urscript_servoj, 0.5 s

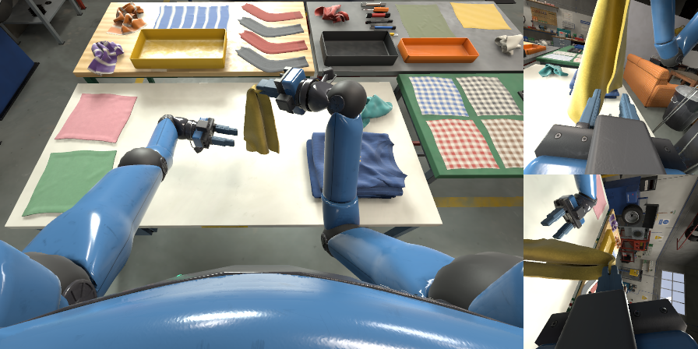R joints -8 18 126 39 -84 -123, 575 -6 1241, 59 71 -38, 10 40 91, 3. L joints 11 46 18 79 -108 -118, 585 99 1017, -18 -98 -3, -98 18 0, 36. Torso joints 759. Base. Head 0 62. Camera 95 0 1666, 47 0 -88, 0 -100 0
servoj([-0.1401, 0.3181, 2.1943, 0.6751, -1.4696, -2.1540]) # right
rq_move(247) # right
servoj([0.1856, 0.8006, 0.3188, 1.3730, -1.8882, -2.0594]) # left
rq_move(157) # left
set_torso([0.759])
set_base([0.000, 0.000, 0.0000])
set_head([-0.0003, 1.0785])

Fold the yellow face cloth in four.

servoj([-0.1396, 0.3179, 2.1944, 0.6756, -1.4694, -2.1559]) # right
rq_move(255) # right
servoj([0.1531, 0.7063, 0.5102, 1.4178, -1.8753, -1.9541]) # left
set_base([0.000, 0.000, 0.0004])
